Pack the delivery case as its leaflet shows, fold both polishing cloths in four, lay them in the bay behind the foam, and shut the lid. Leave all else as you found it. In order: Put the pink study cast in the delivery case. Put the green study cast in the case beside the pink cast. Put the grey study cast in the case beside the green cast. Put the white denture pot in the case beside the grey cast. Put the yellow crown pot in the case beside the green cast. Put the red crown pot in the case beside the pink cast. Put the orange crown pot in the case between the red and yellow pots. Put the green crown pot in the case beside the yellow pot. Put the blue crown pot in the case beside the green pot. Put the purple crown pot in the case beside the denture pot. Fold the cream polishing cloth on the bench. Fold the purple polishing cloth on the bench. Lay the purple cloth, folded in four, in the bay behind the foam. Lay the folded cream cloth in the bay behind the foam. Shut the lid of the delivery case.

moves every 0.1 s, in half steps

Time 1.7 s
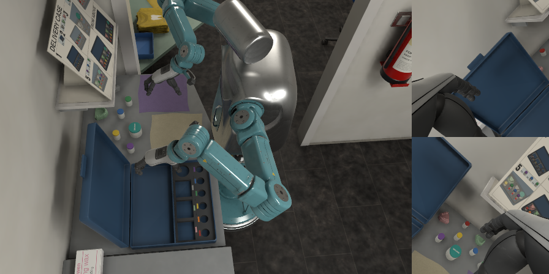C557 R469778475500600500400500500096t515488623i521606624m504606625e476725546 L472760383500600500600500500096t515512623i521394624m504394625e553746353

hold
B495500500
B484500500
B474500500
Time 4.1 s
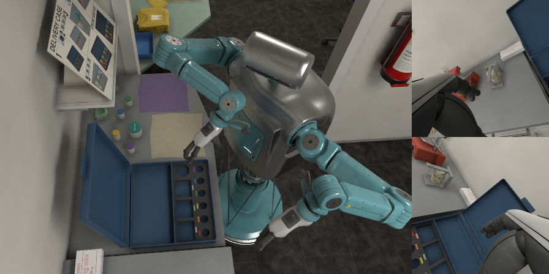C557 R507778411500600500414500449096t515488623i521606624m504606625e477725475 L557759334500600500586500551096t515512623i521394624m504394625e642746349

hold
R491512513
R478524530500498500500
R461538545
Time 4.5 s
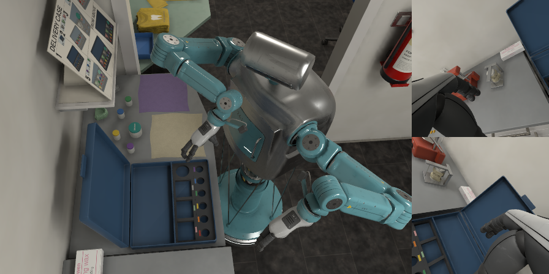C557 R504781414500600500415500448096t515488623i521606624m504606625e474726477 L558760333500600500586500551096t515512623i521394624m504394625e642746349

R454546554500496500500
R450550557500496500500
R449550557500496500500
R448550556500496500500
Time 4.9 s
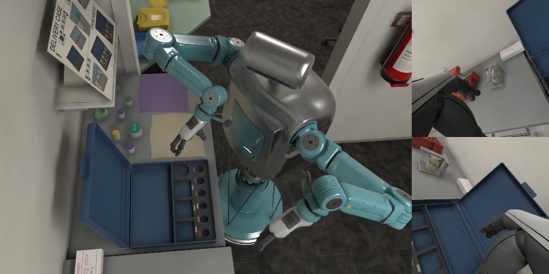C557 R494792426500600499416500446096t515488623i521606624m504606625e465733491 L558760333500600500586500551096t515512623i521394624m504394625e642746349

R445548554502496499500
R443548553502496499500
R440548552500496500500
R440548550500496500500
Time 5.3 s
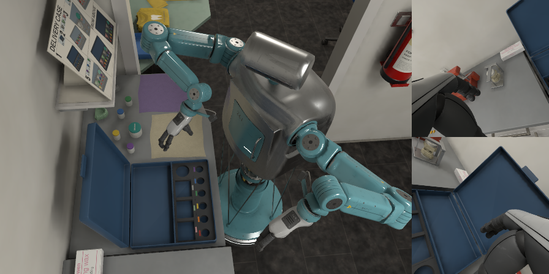C557 R482802438500600500418500443096t515488623i521606624m504606625e460742509 L558760333500600500586500551096t515512623i521394624m504394625e642746349

R437546548500496500500
R435546547501496502500
R434544545499496502500
R432544544499496502500e516528581
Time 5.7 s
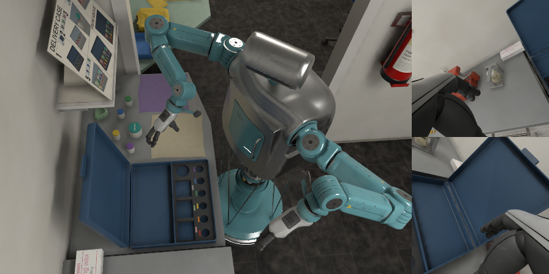C557 R468812448500600500420500440096t515488623i521606624m504606625e461750528 L558760333500600500586500551096t515512623i521394624m504394625e642746349

R431544542499496502500e520522571
R431542540497496503500
R428540539497496503500
R428540539495496506500
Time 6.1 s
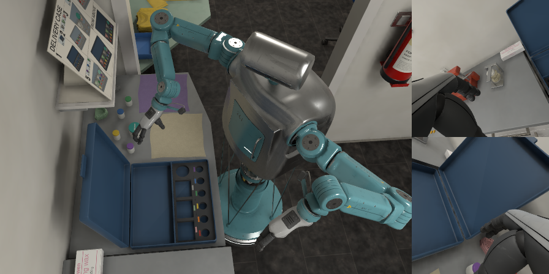C557 R453821456498600498422497438096t515488623i521606624m504606625e465756543 L558759333500600500586500551096t515512623i521394624m504394625e642746349

R428540537495496506500
R428540537495496506500
R425538535494496506500
R424538533494496508500
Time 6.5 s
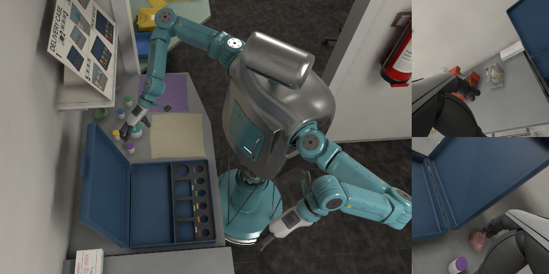C557 R437829464494600494424491435096t515488623i521606624m504606625e470760551 L558760333500600500586500551096t515512623i521394624m504394625e642746349

R428536530494496508500
R440528522495496506500
R457520515497498503500
R480510508
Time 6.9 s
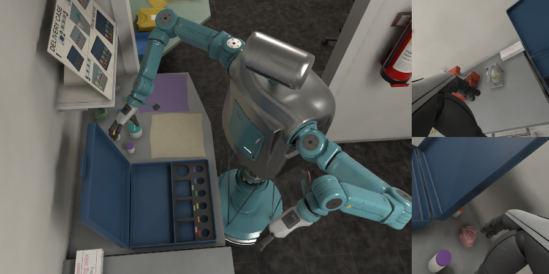C557 R426835468490599491426487434096t515488623i521606624m504606625e471762552 L558760333500600500586500551096t515512623i521394624m504394625e642746349

R495504504499500502500
hold
hold
hold
hold
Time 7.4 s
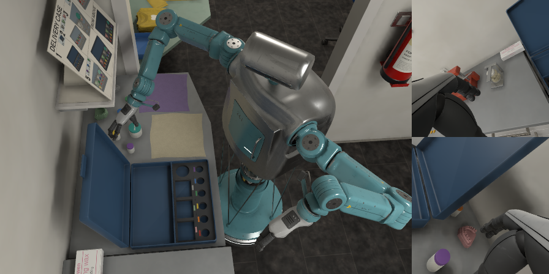C557 R425835468489599490426486434096t515488623i521606624m504606625e471762553 L558760333500600500586500551096t515512623i521394624m504394625e642746349

Re502514501
Re506524506
R500500500e509530508
Re508528506
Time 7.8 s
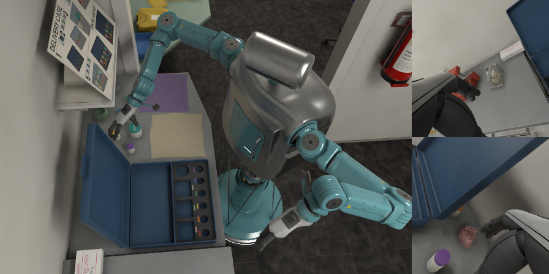C557 R425835468490599490426486434096t515488623i521606624m504606625e472766554 L558759333500600500586500551096t515512623i521394624m504394625e642746349

Re508526506
Re508526506
Re507526504
Re507522504
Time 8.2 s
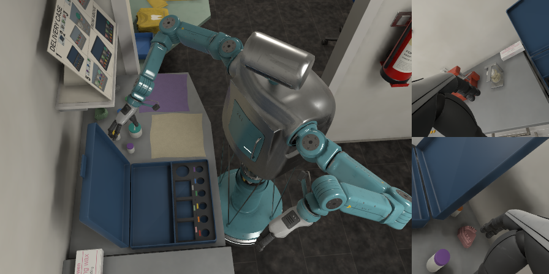C557 R425835468489599491426486434096t515488623i521606624m504606625e474772555 L558760333500600500586500551096t515512623i521394624m504394625e642746349

hold
hold
hold
R491506492499500502500t500503501i500497501m500496500
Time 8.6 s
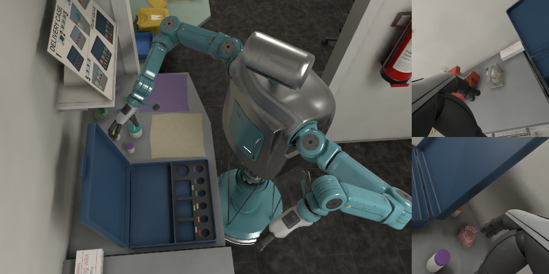C557 R425835468489599490426486434096t515488623i521606624m504606625e474773555 L558760333500600500586500551096t515512623i521394624m504394625e642746349

R482512482495500506500t500504501m500498500
R473518473494502506500t500516504i500490503m500495501
R466520464494502506500t500503501i500498501m500499500
R461522462494502506500t500511502i500493502m500496500
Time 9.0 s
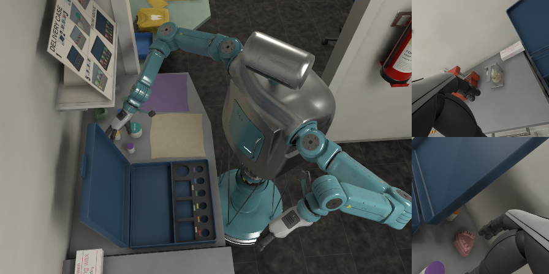C557 R420838463486598487426481435087t515498626i521599626m504602626e472777550 L558760333500600500586500551096t515512623i521394624m504394625e642746349

R461524462495502506500t500494499i500503499m500499500
R462524464499502502500t500501500i500501500m500499500
R459524462t500493499i500504499m500501500
R459524462501502498500t500496499i500503499
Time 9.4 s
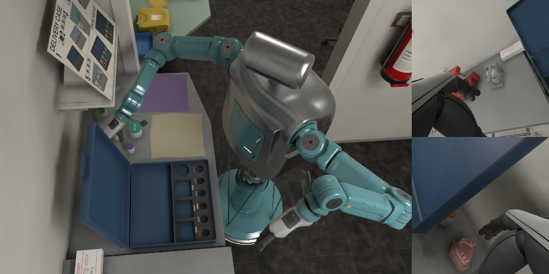C557 R410844454484598486426478436090t515496625i521600626m504601626e468782540 L558760333500600500586500551096t515512623i521394624m504394625e642746349

R461522462503502497500
R466518471505502496500
R475512480t500499500
R486506490501500498500
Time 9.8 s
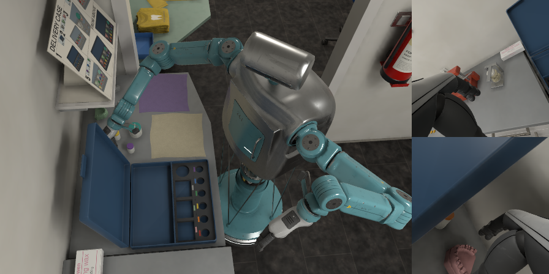C557 R404848448486598488425482437092t515492624i521599626m504601626e465784530 L558760333500600500586500551096t515512623i521394624m504394625e642746349

hold
hold
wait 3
R501500502
hold
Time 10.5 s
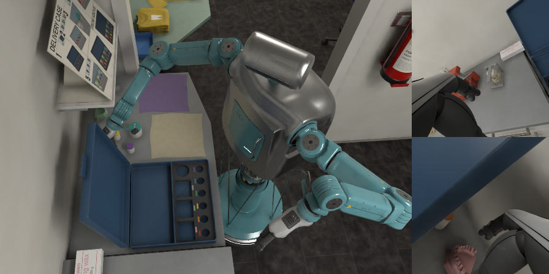C557 R404848448487598488425483436092t515493624i521599626m504601626e464783529 L558760333500600500586500551096t515512623i521394624m504394625e642746349

hold
hold
R498502501502500499500
R496506499503500497500
R494508495505500494500
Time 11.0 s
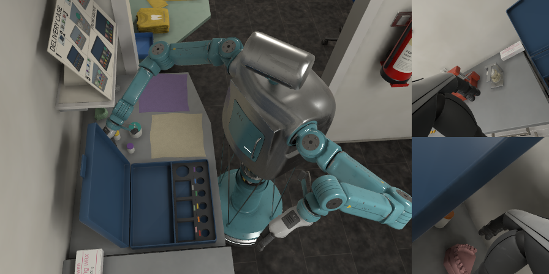C557 R403848448488599490425484436092t515493624i521599626m504601626e464783528 L558759333500600500586500551096t515512623i521394624m504394625e642746349

R494510495506500494500
R493510498506500494500
R493510498505500494500
R495510497505500494500
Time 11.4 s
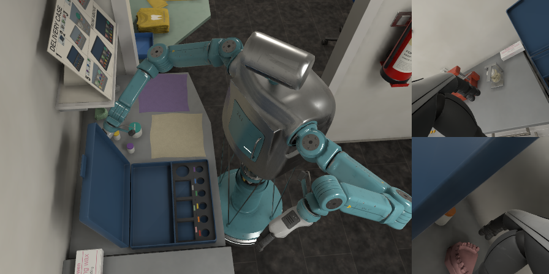C557 R402850448492599493424489436092t515493624i521599626m504601626e463783524 L558760333500600500586500551096t515512623i521394624m504394625e642746349

R495510497506500492500
R493510498506500492500
R494510495505500494500
R494508495505500494500
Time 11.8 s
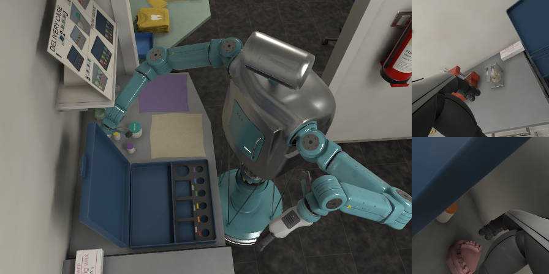C557 R401853447498600497424496435093t515493624i521599626m504601626e462783519 L558760333500600500586500551096t515512623i521394624m504394625e642746349

R495508497505500494500
hold
R499502498502500499500
hold
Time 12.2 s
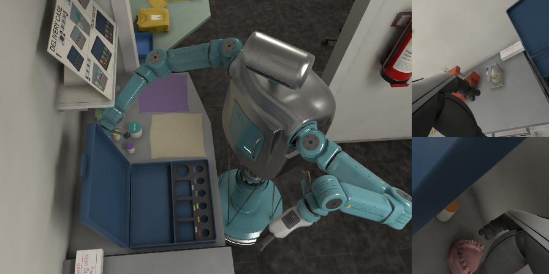C557 R401854447500600499424500435093t515493624i521599626m504601626e462783517 L558760333500600500586500551096t515512623i521394624m504394625e642746349

hold
Rt500501500i500503499m500499500
Rt500504500i500500499m500496500
Rt500504500i500500499
Rt500504500m500496500
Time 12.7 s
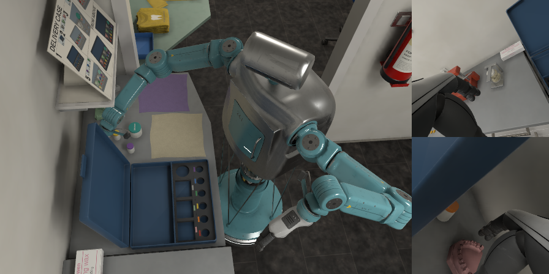C557 R401854447500600500424500435086t515496625i521597627m504598626e462783516 L558760333500600500586500551096t515512623i521394624m504394625e642746349

Rt500504500m500495500
Rt500504500i500504498
Rt500504500i500508498m500495500
Rt500504500m500495500
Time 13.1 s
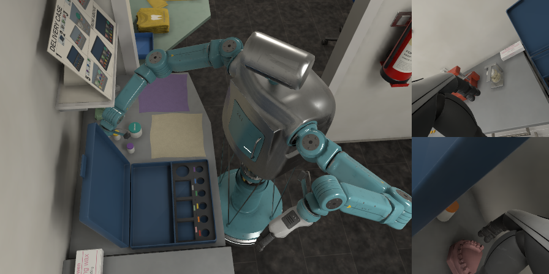C557 R401854447500600500424500435079t515501625i521597627m504593625e462783517 L558760333500600500586500551096t515512623i521394624m504394625e642746349

Rt500504500i500507498m500495500
Rm500495500
Rt500503500m500495500
Rt500503500m500495500
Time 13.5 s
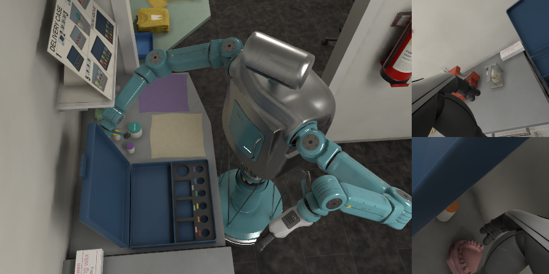C557 R401854447500600500424500435075t515505625i521603625m504587626e462783517 L558760333500600500586500551096t515512623i521394624m504394625e642746349

Rt500503500m500495500
Rt500503500m500495500
Rt500503500m500495500
Rt500503500m500495500
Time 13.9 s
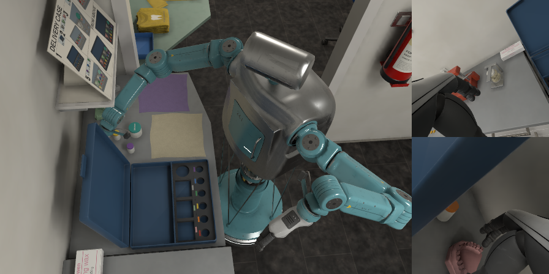C557 R401854447500600500424500435069t515508625i521604625m504581626e462783517 L558760333500600500586500551096t515512623i521394624m504394625e642746349

Rt500503500m500495500
Rt500503500m500499500
Ri500497501m500498499
Rt500505500i500496501
Rt500505500i500496501m500497499
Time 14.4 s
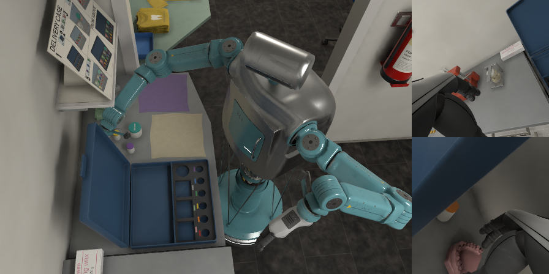C557 R401854447500600500424500435064t515510625i521600626m504579625e462783517 L558760333500600500586500551096t515512623i521394624m504394625e642746349

Rt500505500
Rt500505500i500498501m500496500
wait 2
Rt500503500m500498500
Rt500501500i500501500m500500499
Rt500499500i500502500m500501500
Rt500498500i500503499m500502500
Rt500497500i500503499m500503500
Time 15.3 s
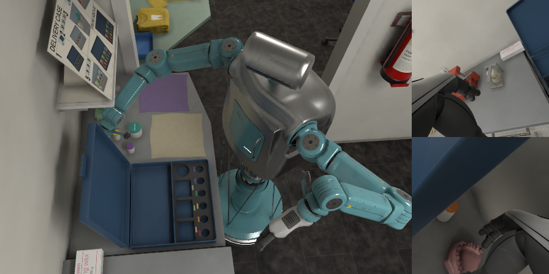C557 R401853447500600500424500435065t515510625i521600626m504580625e462783517 L558760333500600500586500551096t515512623i521394624m504394625e642746349

Rt500497500i500504499m500503500
Rt500488500i500503499m500511500
R500500500t500487500i500503499m500517500
hold
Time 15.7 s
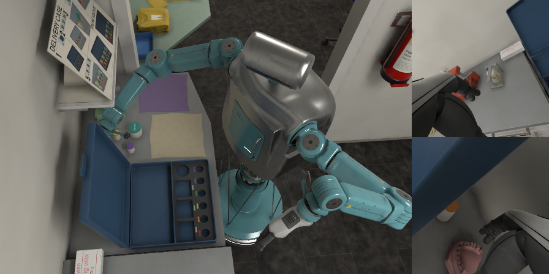C557 R401854447500600500424500435085t515498625i521602626m504594626e462783517 L558760333500600500586500551096t515512623i521394624m504394625e642746349

Ri500504499
hold
hold
R500502500i501500500
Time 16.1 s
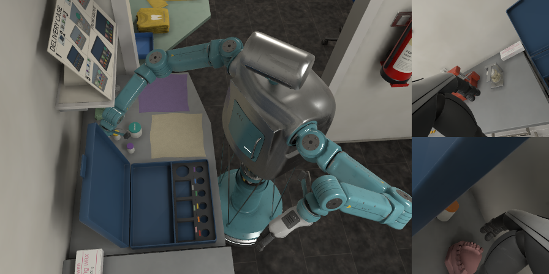C557 R401854447500600500424500435091t515495625i521605624m504598625e462783517 L558760333500600500586500551096t515512623i521394624m504394625e642746349

R500506500i500498501
R500512500500502500500i500497501
R500512500i500496501
R500512500i500497500
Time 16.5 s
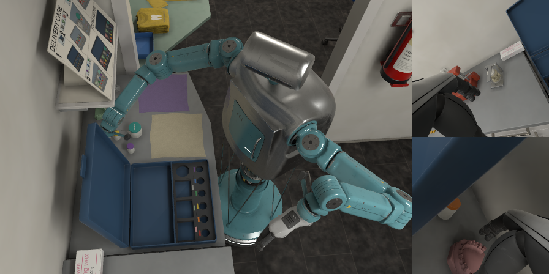C557 R401856447500600500423500436088t515495625i521599626m504598625e462784516 L558760333500600500586500551096t515512623i521394624m504394625e642746349

R500508500i500500499
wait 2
Ri500506498m500499500
Rt500504500i500503499m500495500
hold
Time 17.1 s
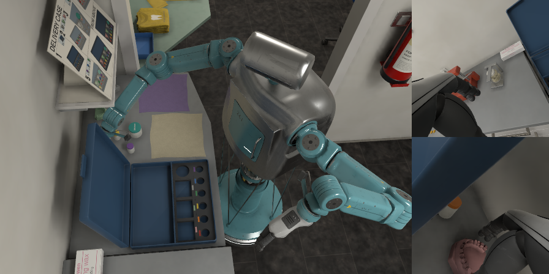C557 R401857447500600500423500436084t515497625i521597627m504595625e462784516 L558760333500600500586500551096t515512623i521394624m504394625e642746349

Rm500495500
Rt500503499m500495500
Rt500503499m500495500
Rt500504500i500508498m500495500
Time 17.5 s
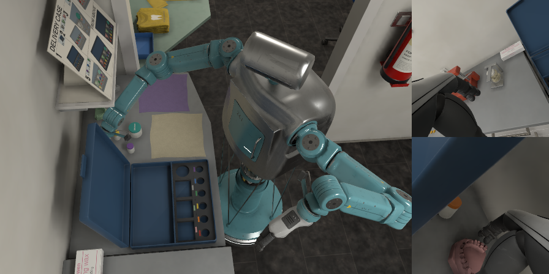C557 R401857447500600500423500436077t515501624i521596627m504590625e462784516 L558760333500600500586500551096t515512623i521394624m504394625e642746349

Rt500506500m500495500
Rt500506500m500495500
Rm500495500
Rt500505500m500495500
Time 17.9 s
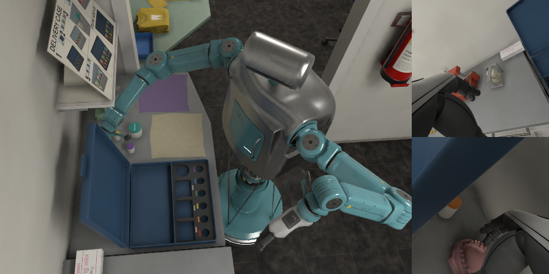C557 R401857447500600500423500436071t516507624i521603625m504583625e462784516 L558760333500600500586500551096t515512623i521394624m504394625e642746349

Rt500505500m500495500
Rm500495500
Rt500502500i500499500m500499500
Rt500509500i500494502m500497499
Rt500516499i500490503m500495499
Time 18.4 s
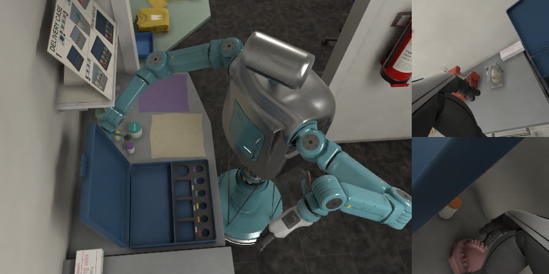C557 R401857447500600500423500436065t516511624i521600626m504582626e462784516 L558760333500600500586500551096t515512623i521394624m504394625e642746349

Rt500519498i500489502m500493498
Rt500516498i500492502m500490498
Ri500496500m500487497
hold
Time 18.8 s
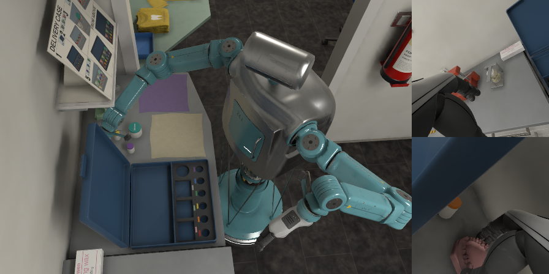C557 R401857447500600500423500436056t517515624i521588628m504585626e462784516 L558760333500600500586500551096t515512623i521394624m504394625e642746349

Ri500499500m501485498
Ri501504499
Rt498513498i501496500
Ri502490500
hold
Ri500490500
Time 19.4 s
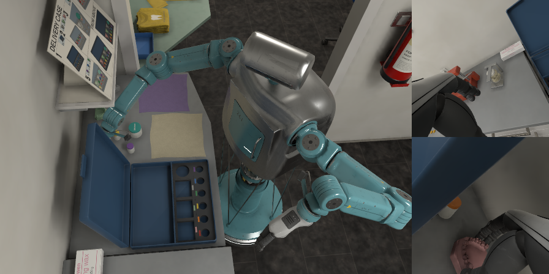C557 R401857447500600500423500436053t517515624i523582628m504584626e462784516 L558760333500600500586500551096t515512623i521394624m504394625e642746349

Ri499490499m500488498
Rt499514498i499490499m500489498
Ri500490499
hold
hold
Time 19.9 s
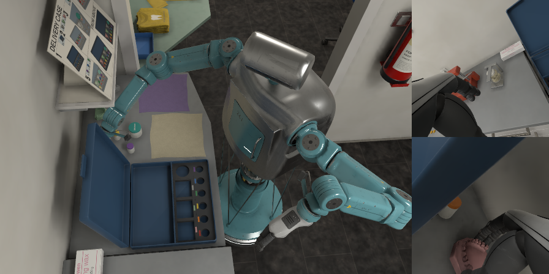C557 R401857447500600500423500436052t516514624i523579628m504583626e462784516 L558760333500600500586500551096t515512623i521394624m504394625e642746349

R503482503497500505500
R508464506494500508500
R518448518488498516500
R530444531481498520500
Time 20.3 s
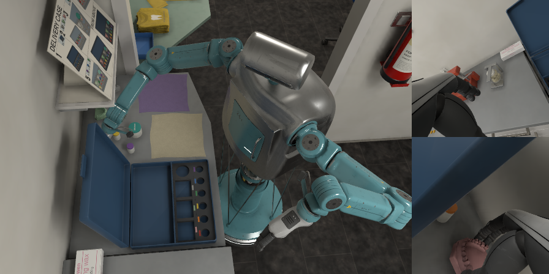C557 R402852448495600497423494436052t516514624i523579628m504583626e463782524 L558760333500600500586500551096t515512623i521394624m504394625e642746349

R544450541479498521500
R555456544482496518500
R563464542490494509500
R564468537499494502500
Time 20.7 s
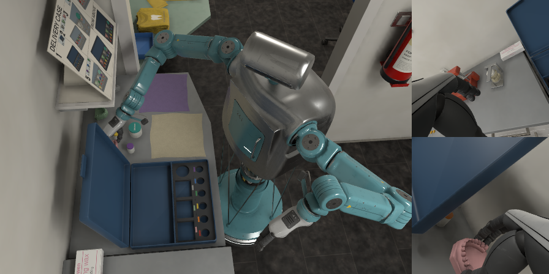C557 R413841457481597484428475436052t516514624i523579628m504583626e469780544 L558759334500600500586500551096t515512623i521394624m504394625e642746349

R566472532501492498500
R570476531503488495500
R575484525505486494500
R576490515506484494500
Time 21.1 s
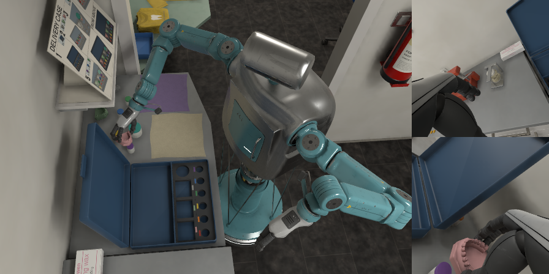C557 R426836463483597484431476431052t516514624i523579628m504583626e475775555 L558760333500600500586500551096t515512623i521394624m504394625e642746349

R576496496508480491500
R573498478510478493500
R567500461510476493500
R562500450510474493500
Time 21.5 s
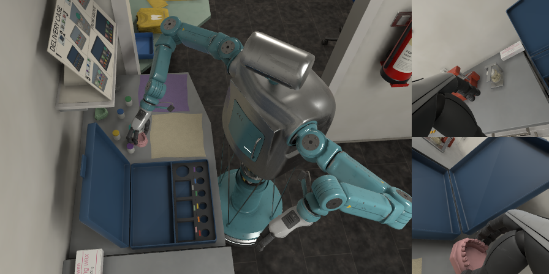C557 R443835460490599488443485419052t516514624i523579628m504583626e474774555 L558760333500600500586500551096t515512623i521394624m504394625e642746349

R553500442508474493500
R548500437508476493500e469508447
R536498447507482496500e472504450
R524498463506488498500
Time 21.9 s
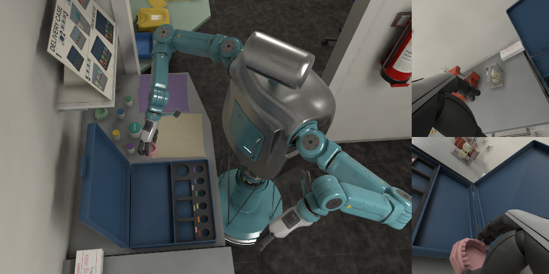C557 R454835448496600493457492410052t516514624i523579628m504583626e468776545 L558760333500600500586500551096t515512623i521394624m504394625e642746349

R511500482
R505500494499498498500
hold
hold
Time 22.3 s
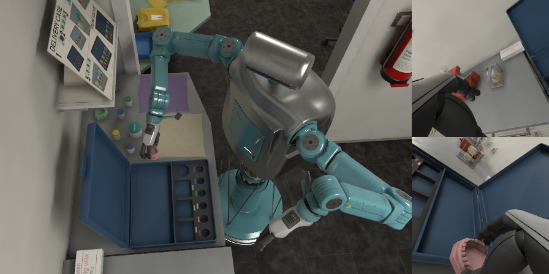C557 R455835445497600494459493409052t516514624i523579628m504583626e467777543 L558760333500600500586500551096t515512623i521394624m504394625e642746349

B500500501
B500500510
B500500527
B500500545
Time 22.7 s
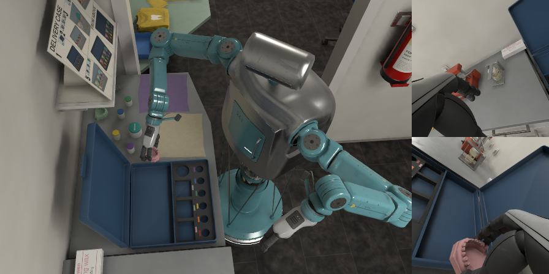C557 R455835443497600494461493408052t516514624i523579628m504583626e465777539 L560759333500600500585500553096t515512623i521394624m504394625e646746351

B500500556
B500500558
B500500552
B500500539
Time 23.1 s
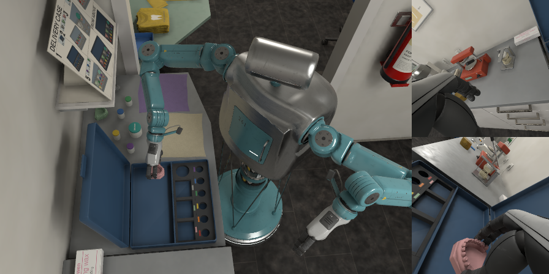C557 R461835423498600494477493403052t516514624i523579628m504583626e454777519 L582760332500600500575500566096t515512623i521394624m504394625e664746365

B500500521
hold
hold
hold
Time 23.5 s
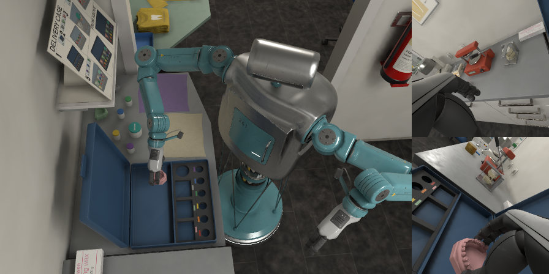C557 R463835417499600493482493402052t516514624i523579628m504583626e452777515 L590760333500600500571500571096t515512623i521394624m504394625e668746368

hold
R503500497
R512500484502496499500
R526500467502492499500
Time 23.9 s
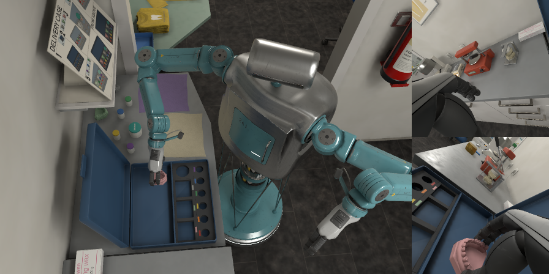C557 R464835416499600494483494402052t516514624i523579628m504583626e452777513 L589759333500600500571500570096t515512623i521394624m504394625e668746368

R540502446504488501500
R548504431506486500500
R550506424506486498500
R548510423504484499500
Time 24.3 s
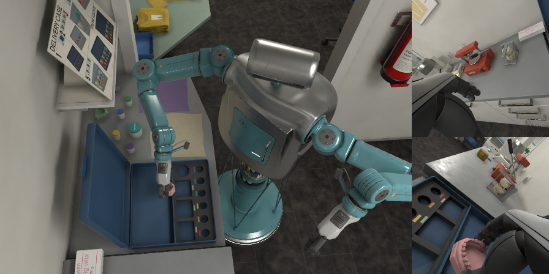C557 R473836403500600498492498400052t516514624i523579628m504582626e451780497 L590760333500600500571500570096t515512623i521394624m504394625e668746368

R548514423502484499500
R547514421502484501500
R545516421502484499500
R541518421500484500500
